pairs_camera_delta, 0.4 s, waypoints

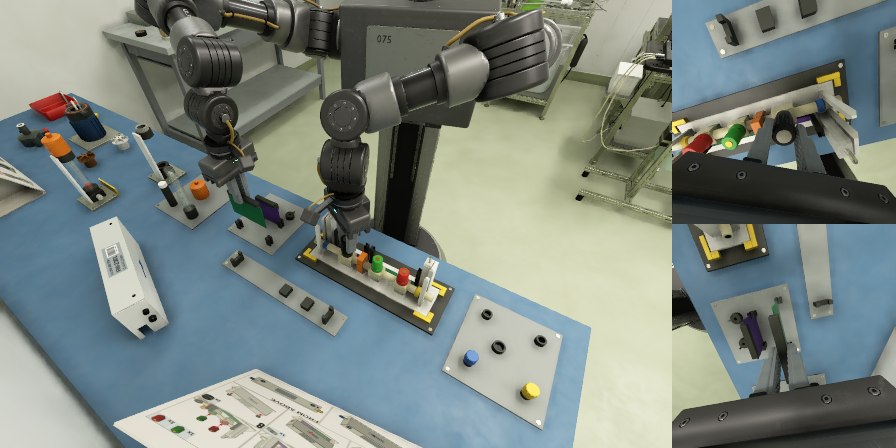R -217 -65 733, 4 68 73, -56 62 -54, 11. L 24 38 693, 4 68 73, -44 -65 63, 28. Base. Camera 623, -4 -68 -73

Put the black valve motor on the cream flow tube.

R: position x=+0 y=+0 z=+0 rotation rx=-0.1 ry=+0.0 rz=+0.0 grip=-11 | L: position x=+1 y=+1 z=+2 rotation rx=+1.7 ry=+27.9 rz=+30.1 grip=-6 | base forward=+0 left=+0 turn_left=+0.0
